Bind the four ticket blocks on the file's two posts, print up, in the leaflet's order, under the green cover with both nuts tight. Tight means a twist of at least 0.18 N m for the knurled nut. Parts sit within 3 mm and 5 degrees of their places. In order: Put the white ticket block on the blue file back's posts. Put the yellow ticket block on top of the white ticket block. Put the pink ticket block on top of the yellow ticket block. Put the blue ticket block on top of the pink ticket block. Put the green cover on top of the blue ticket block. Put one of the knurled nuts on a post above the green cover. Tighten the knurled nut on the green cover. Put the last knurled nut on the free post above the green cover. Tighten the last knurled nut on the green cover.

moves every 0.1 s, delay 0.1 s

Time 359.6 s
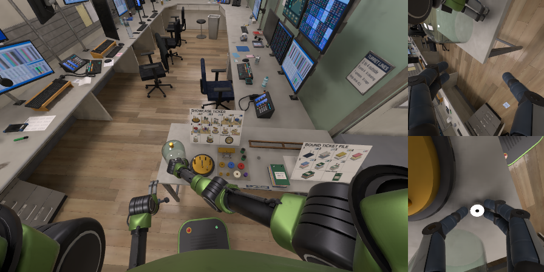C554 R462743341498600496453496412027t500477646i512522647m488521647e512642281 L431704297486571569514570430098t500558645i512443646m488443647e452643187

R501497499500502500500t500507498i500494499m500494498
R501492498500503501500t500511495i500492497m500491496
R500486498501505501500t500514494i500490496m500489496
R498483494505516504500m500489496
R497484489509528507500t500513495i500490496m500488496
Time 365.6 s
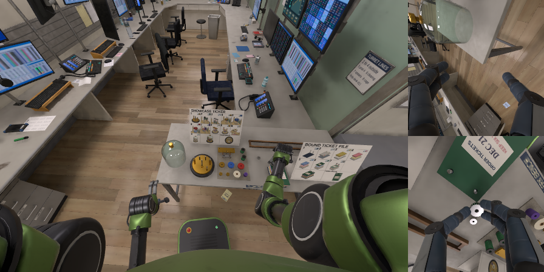C554 R620723355496600497428495430015t500483645i512515646m488515646e566654271 L431703297486571569514570430098t500558645i512443646m488443647e451643187

R511500487
R509501490
hold
R502500496
hold
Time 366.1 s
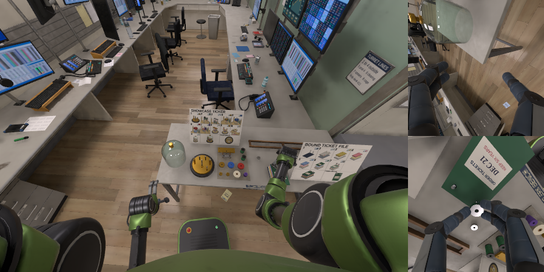C554 R624724351496600497428495430015t500483645i512515646m488515646e566655269 L431703297486571569514570430098t500558645i512443646m488443647e451643187

hold
hold
R499500499
R499501499
R499503500
R500504500
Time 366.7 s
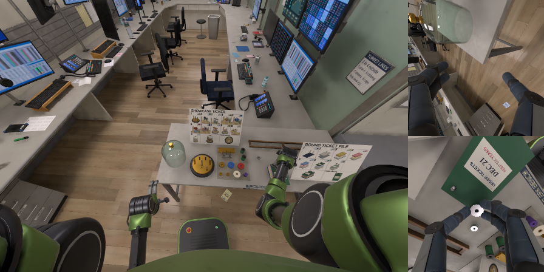C554 R624724350496600497428495430015t500483645i512515646m488515646e566655269 L431703297486571569514570430098t500558645i512443646m488443647e451643187

hold
R500501499
hold
hold
R500501499t500521491i500485494m500483493
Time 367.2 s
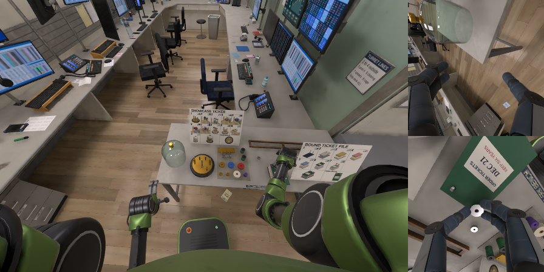C554 R624725351496600497428495430015t500483645i512515646m488515646e566655269 L431703297486571569514570430098t500558645i512443646m488443647e452643187

R500503499500501500500t500523489i500483492m500481491
R500504499500502500500t500523489i500482492m500480491
R500504499500505500500
R500503499500516499500
R500501498500530499500
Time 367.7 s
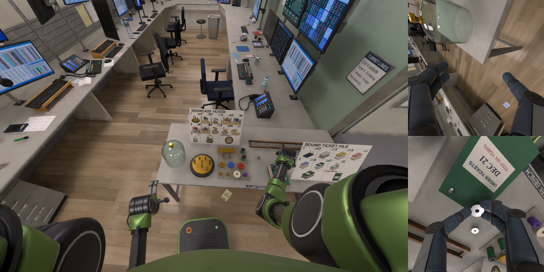C554 R624727350496600497427495432014t500484644i512515646m488515646e566654269 L431703297486571569514570430098t500558645i512443646m488443647e451643187

R500500497500547500500
R500501497500559500500
R500501497499567500500
R499500497499570499500
R499500497499571499500
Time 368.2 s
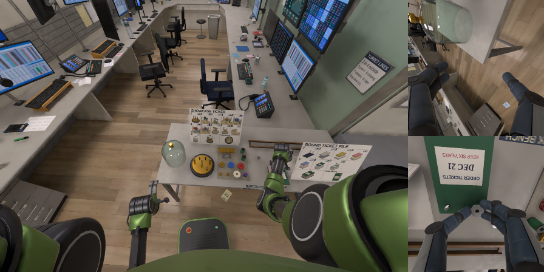C554 R624727350495600500400495498014t500484644i512515645m488515646e568653275 L431703297486571569514570430098t500558645i512443646m488443647e451643187

R499500497499571499500
R498500497499571500500
R498500498499571500500
R498500498499570501500
R498500498499570501500
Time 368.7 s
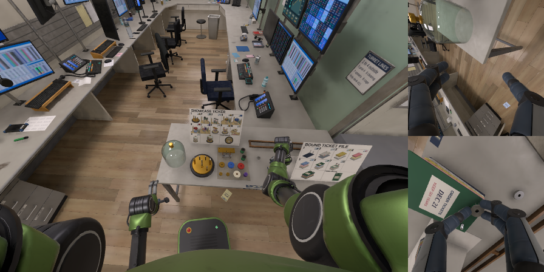C554 R624727350498600504437495577014t500484644i512515645m488515646e575646288 L431704297486571569514570430098t500558645i512443646m488443647e452643187

R498500499500570501500
R498500499500571501500
R498500499500571501500
R498500500500571501500
R498500500500571501500
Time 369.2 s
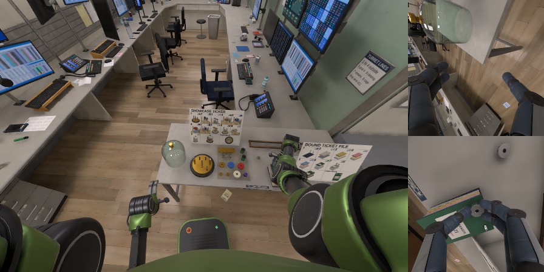C554 R624727350503600505530495595014t500484644i512515645m488515646e584638297 L431704297486571569514570430098t500558645i512443646m488443647e452643187

R498500500501571501500
R499500501501571501500
R499500501501571501500
R499500501501571501500
R500501501502571501500
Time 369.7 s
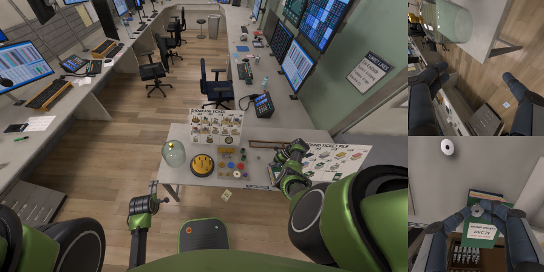C554 R623727350506600499598495517014t500484644i512515645m488515646e587640292 L431703297486571569514570430098t500558645i512443646m488443647e451643187

R500500501502571500500
R500500500502571500500
R501500500502571500500
R501501500502571500500
R501501500502571499500
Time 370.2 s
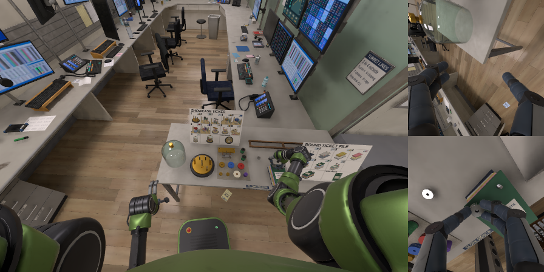C554 R624727350504600495574494433014t500484644i512515645m488515646e579649279 L431703297486571569514570430098t500558645i512443646m488443647e452643187

R501501499501571499500
R501500499502569499500
R501501499502566499500
R501500499502549499500
R500500499502529499500
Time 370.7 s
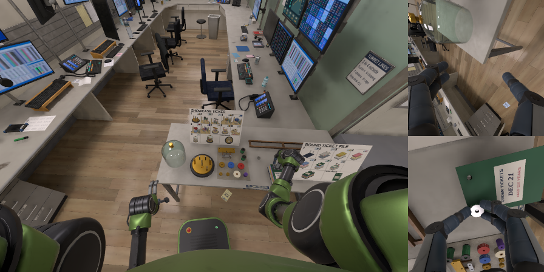C554 R624727350498600494477494403014t500484644i512515645m488515646e570654270 L431703297486571569514570430098t500558645i512443646m488443647e452643187

R500500499
hold
R500500499500500499500
hold
Rt500514495i500489496m500487495
Rt500502499i500498499m500498499
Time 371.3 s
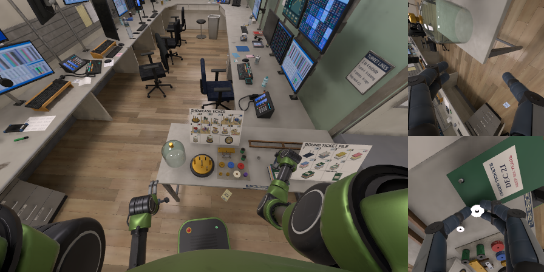C554 R624727351498600496461495408014t500484644i512515645m488515646e568654269 L431703297486571569514570430098t500558645i512443646m488443647e451643187

R500499499500495500500t500499500i500501500m500501500
R499498499500482500500t500498500i500502500m500502500
R499498499500466500500t500497500i500503500m500503500
R498498500500449500500t500494500i500507500m500508500
R498497500500438500500t500490500i500509500m500510500
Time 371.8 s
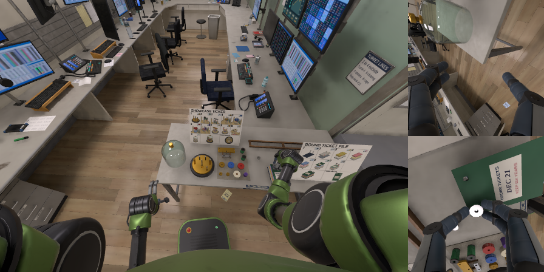C554 R624727350499600495476495403020t500480645i512517646m488518646e568654269 L431703297486571569514570430098t500558645i512443646m488443647e451643187

R499497500501432500500t500490501i500508501
R499497500501430501500t500495501
R499498500501429501500i500503501
R499498500501429501500t500501500
R499498499501429501500
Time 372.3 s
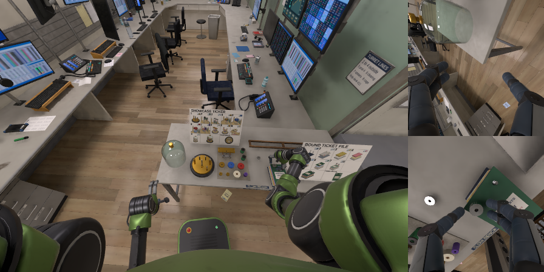C554 R623727350504600496563494423039t500470646i512526646m488527646e577650276 L431703297486571569514570430098t500558645i512443646m488443647e451643187

R499498498500430501500
R499498498500430501500
R499498498499430501500
R499498498499429500500
R499498498499429500500
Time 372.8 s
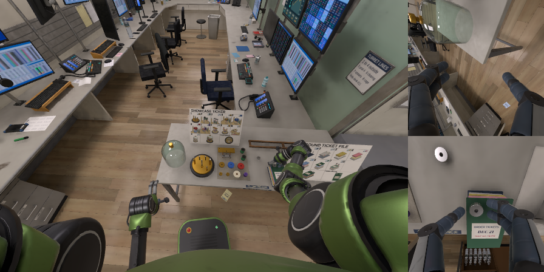C554 R623727350505600502598495521039t500471645i512527647m488527646e586642289 L431703297486571569514570430098t500558645i512443646m488443647e451643187

R499498498499429500500
R500498498499429500500
R500498497499429500500
R500498498499429500500
R500499498500430499500
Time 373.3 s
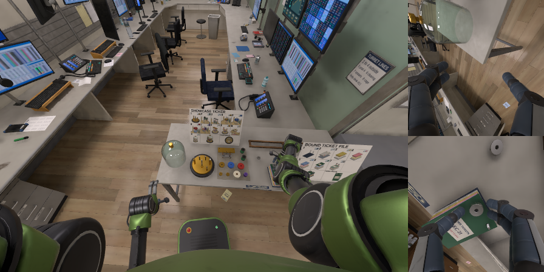C554 R624727349501600505534495594039t500471645i512527647m488527646e585637297 L431703297486571569514570430098t500558645i512443646m488443647e451643186

R501499499500430499500
R500499499500430499500
R501499499500429499500
R500499500500429499500
R500499500500429499500
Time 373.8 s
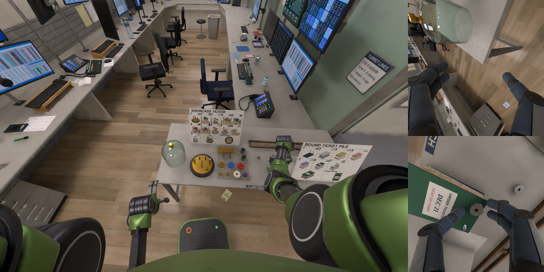C554 R624727350496600504439495579039t500471645i512527647m488527646e576644291 L431703297486571569514570430098t500558645i512443646m488443647e451643186

R500499500501429499500
R500499500501429499500
R500499500501429499500
R499499501502430499500
R499499501502432500500
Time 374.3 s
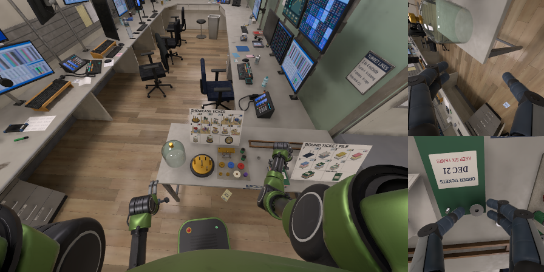C554 R624727350495600498401494491039t500471645i512527647m488527646e569652277 L431703297486571569514570430098t500558645i512443646m488443647e451643187

R500499501502439500500
R501498501502458499500
hold
hold
R499500499501498500500
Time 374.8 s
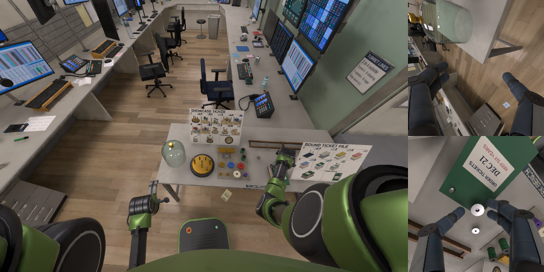C554 R624727351497600496426495433039t500471645i512527647m488527646e566654270 L431703297486571569514570430098t500558645i512443646m488443647e451643187

hold
hold
Ri500499500
R499499499500501500500t500509500i500491500m500492500
R499499499500502500500t500512500i500488500m500489500
Rt500512500i500488500m500489500
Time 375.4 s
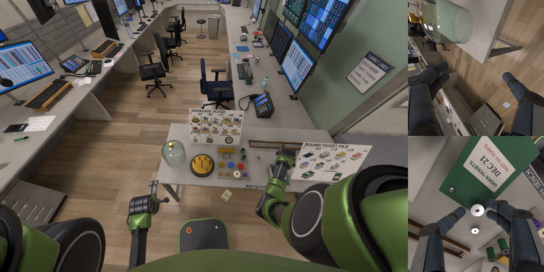C554 R624727351497600497427496432032t500475645i512523647m488524646e566654269 L431703297486571569514570430098t500558645i512443646m488443647e451643187

R499499499501505501500t500505500i500494500m500490500
R500499498500516500500t500502500i500499500m500496500
R500500498500530500500t500505498i500495498m500498499
R500500498500547500500t500515494i500488496m500492497
R500500498500559500500t500520491i500485494m500487494
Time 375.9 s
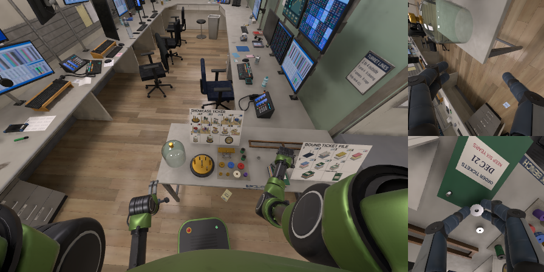C554 R624727350496600498414495448017t500482646i512516647m488517647e566654270 L431703297486571569514570430098t500558645i512443646m488443647e451643187

R499500498500566500500
R499499498499569500500t500521490i500485494m500486494
R499499498499570500500t500523489i500483492m500484493
R499499498499571500500t500525488i500481492m500482493
R498499498499571500500
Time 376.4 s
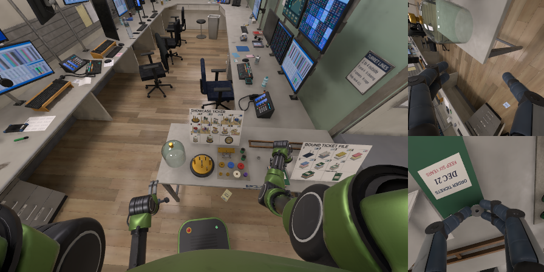C554 R624727350495600503408494538014t500484644i512515646m488515646e570651280 L431703297486571569514570430098t500558645i512443646m488443647e451643187

R498499498499571500500
R498499498499570500500m500482492
R498499499499570501500
R498499499499570501500
R498499499499571502500
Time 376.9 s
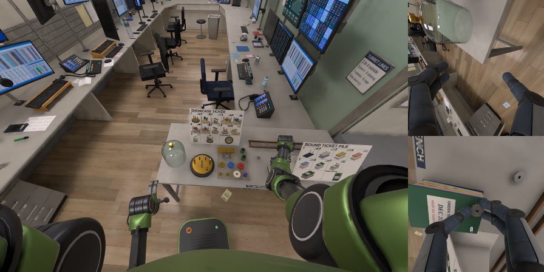C554 R624727350499600506472494596014t500484644i512515646m488515646e578643293 L431703297486571569514570430098t500558645i512443646m488443647e451643187

R498499500499571502500
R498499500500571502500
R498499500500571501500
R498499500500571501500
R498499500501571501500
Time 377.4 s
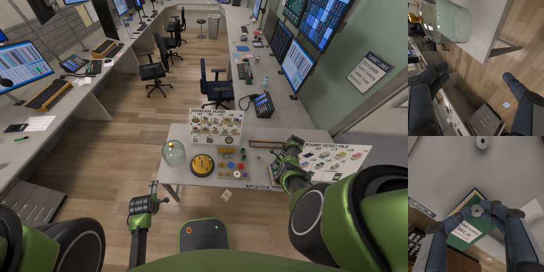C554 R623727350504600503565495575014t500484644i512515646m488515646e587637296 L431703297486571569514570430098t500558645i512443646m488443647e451643187

R499499501501571501500
R499499501501571501500
R499499501501571501500
R500499500502571501500
R500499500502571501500
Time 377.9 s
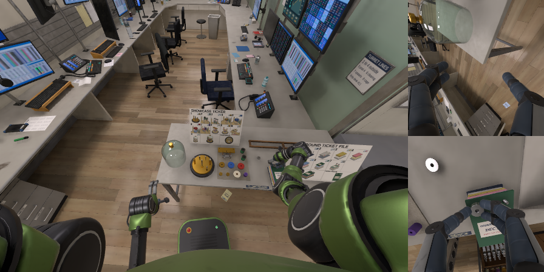C554 R623727350505600497597494476014t500484644i512515646m488515646e585644286 L431703297486571569514570430098t500558645i512443646m488443647e451643187

R500499500502571500500
R500499500501571500500
R500499500501571500500
R500499499501570500500
R500499499502568499500
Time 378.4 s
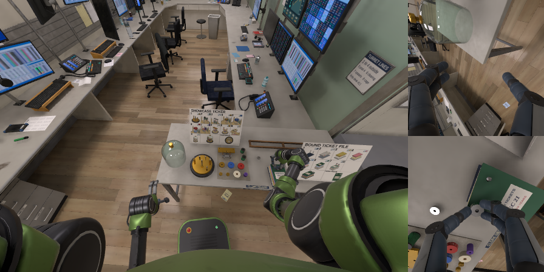C554 R624727350501600494542494409014t500484644i512515646m488515646e575651274 L431703297486571569514570430098t500558645i512443646m488443647e451643186

R500499499502565499500
R500499499502549499500
R500499499502529499500
hold
hold
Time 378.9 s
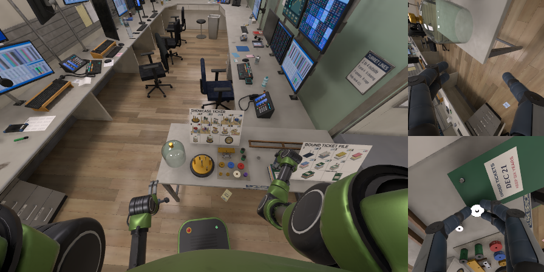C554 R624727351497600496463495407014t500484644i512515646m488515646e568654269 L431703297486571569514570430098t500558645i512443646m488443647e451643187

Rt500520491i500484493m500485494
Rt500517493i500487495m500488495
Rt500510496i500492497m500492497
R499498499t500502500i500498500m500498500
R499497499500495500500t500499500i500501500m500501500
R499497499500482500500t500498500i500502500m500502500
R499498499500466500500t500497499i500503499m500503499
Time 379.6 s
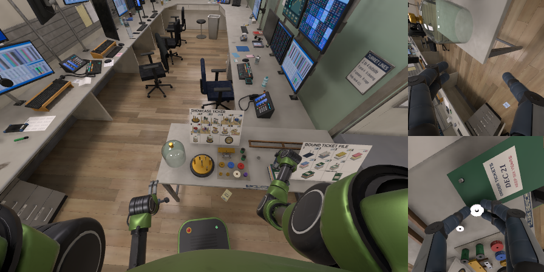C554 R624727351498600496462496408017t500482645i512516647m488516646e567655268 L431703297486571569514570430098t500558645i512443646m488443647e451643187

R498498500500449500500t500494500i500507500m500506500
R498499500500438500500t500490500i500510500m500511500
R498499500501432500500t500491501m500508501
R499498500501430500500t500495500
R499498499501429501500t500499500
